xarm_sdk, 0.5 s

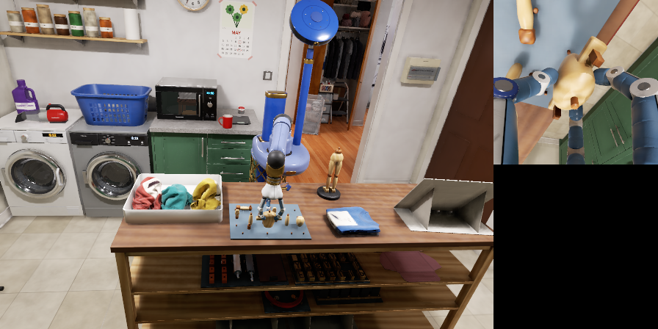R 707 -208 110, 15 -5 -99, 99 -7 15, 43, tips 0 -31 147, 25 14 146, -25 15 147. Base. Camera 1718 -512 860, -88 17 -44, 15 99 7
arm.set_servo_cartesian([706.8, -207.8, 110.3, 171.1, 2.0, 85.7])
arm.set_gripper_position(259)
arm.move_thumb(0.0, -30.5, 146.6)
arm.move_index(25.5, 14.5, 146.1)
arm.move_middle(-25.1, 14.7, 146.6)
base.move(0.0, 0.0, 0.0)

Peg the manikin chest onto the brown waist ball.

arm.set_servo_cartesian([677.9, -167.0, 139.3, 171.5, 2.0, 85.1])
arm.set_gripper_position(172)
arm.move_thumb(0.0, -22.4, 143.5)
arm.move_index(18.5, 9.2, 143.8)
arm.move_middle(-17.4, 8.4, 143.9)
base.move(0.2, 0.0, 0.0)
